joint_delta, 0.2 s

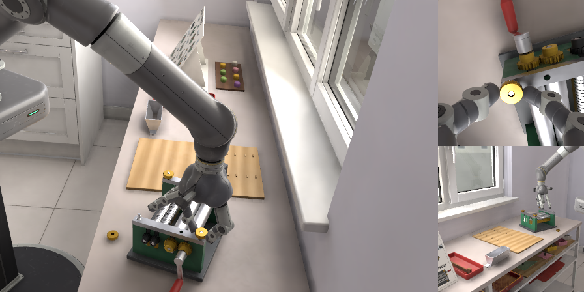R joints 13 49 31 90 -46 58 -157, 662 84 149, 0 0 -100, -99 17 0, 26, tips 0 -26 176, 30 125 157, 0 24 178, -30 125 157. Torso joints 780. Base. Camera 961 -597 858, -32 78 -54, 89 44 10

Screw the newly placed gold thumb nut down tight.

R500500500500500500500484t500504499i500497503m500492497r500497503 B500500500
